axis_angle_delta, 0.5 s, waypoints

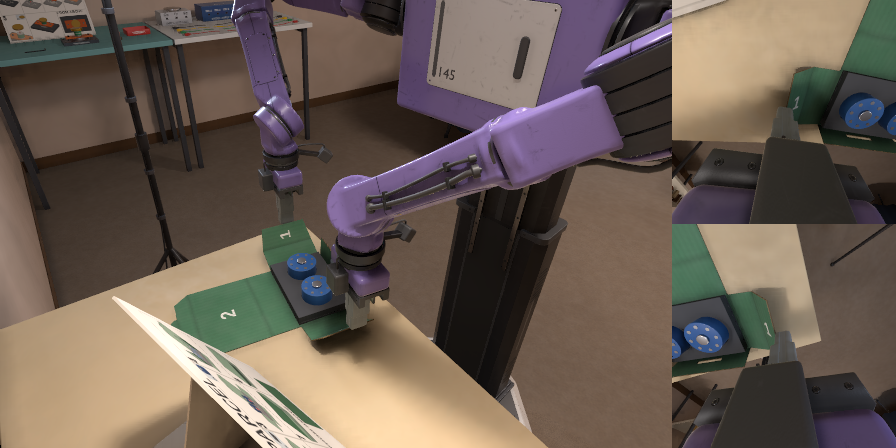R 319 -278 68, -1 1 -100, -28 -96 0, 0. L 409 29 67, 0 0 -100, -29 -96 0, 0. Base. Camera 768 373 589, -55 -61 -57, -74 67 1

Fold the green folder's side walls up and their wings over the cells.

right position: 0.2 -2.4 0.1; rotation: 0.91 -0.41 -0.01 4.3
left position: -0.4 0.4 0.6; rotation: -0.96 -0.28 -0.01 5.4; gripper: 4.0
base: 0.0 0.0 0.0
